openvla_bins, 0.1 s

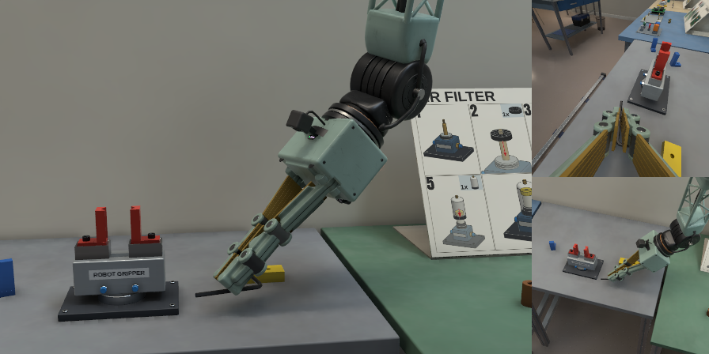R -40 124 832, -63 75 -19, -41 -11 91, 4. Camera 336, 0 -98 -20

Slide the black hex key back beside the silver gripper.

130 133 125 133 130 130 0
